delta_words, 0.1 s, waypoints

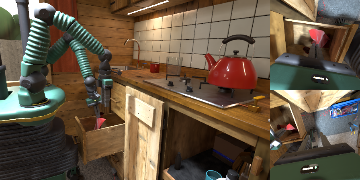R -156 307 871, 0 100 0, 51 0 -86, 40. L -248 482 1097, 18 98 10, -89 20 -42, 3. Base. Camera 1117, 1 25 97, 100 -4 0

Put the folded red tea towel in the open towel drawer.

R right 0 tipaway 0 L right 22 down 25 away 19 tipaway 0 open 1 B500500500
